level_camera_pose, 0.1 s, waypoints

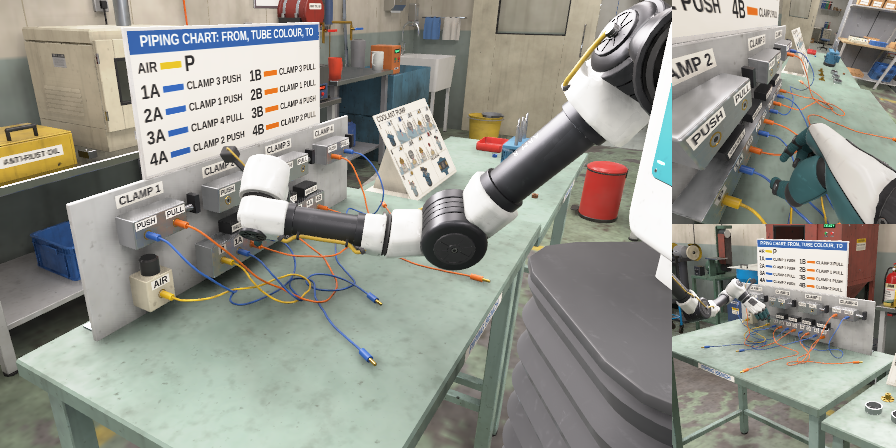R -139 424 952, -39 88 27, 59 1 81, 14, tips 15 27 124, 15 67 125, 6 44 74, -10 41 66, -21 39 60. Base. Camera 528, 0 38 92, 100 -1 0
R465606488461588527559501581014t500500500i500500500m500500500r500500500l500500500 B500500500

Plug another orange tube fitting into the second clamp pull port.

R467605487461588527559501581014r500499500
